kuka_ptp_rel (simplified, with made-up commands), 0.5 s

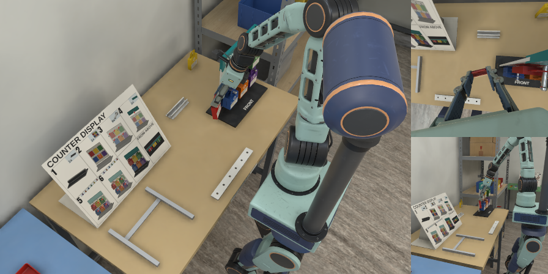R joints 66 12 36 131 19 26 -66, 414 -161 1028, 34 10 -94, 31 -95 1, 39. Torso joints 416. Base. Camera -75 672 2018, 34 -52 -79, -84 -55 0

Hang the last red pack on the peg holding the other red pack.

PTP_REL {A1 16.49, A2 -5.96, A3 -3.83, A4 1.35, A5 17.96, A6 4.63, A7 -18.90}
GRIP(31.5)
